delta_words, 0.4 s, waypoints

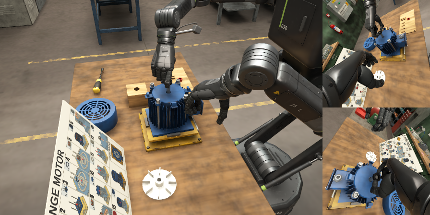R 18 485 717, 0 100 0, -14 0 -99, 13, tips 17 28 106, 17 67 107, 6 44 66, -10 42 59, -22 40 54. L 123 439 501, 0 100 0, 73 0 -69, 59, tips 15 -10 125, 21 -84 126, 4 -84 125, -13 -85 122, -28 -87 109. Base. Camera 702, -1 64 77, 100 1 0

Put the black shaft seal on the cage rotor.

R right 2 down 10 tipnear 1 tipright 10 close 3t500502499i500498499m500500500r500500500l500500500 L right 0 open 1t500500500m500500500r500500500 B500500500
